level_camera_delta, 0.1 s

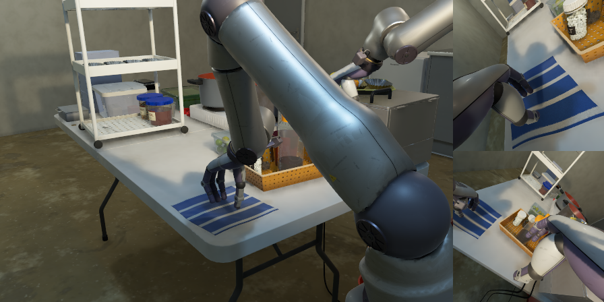R 276 249 977, -1 100 -1, -61 0 79, 82, tips 17 2 137, 27 100 138, 6 102 138, -16 102 134. L -8 439 913, 0 100 1, 67 1 -75, 43, tips 17 -20 137, 25 -79 138, 5 -81 138, -14 -80 134. Camera 481, -1 32 95, 100 3 0

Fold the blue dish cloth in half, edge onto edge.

R456522501500500502480t500511500i499489500m500488500r501489500 L471485488500504503496t500496500i500500500m500501499r500500500
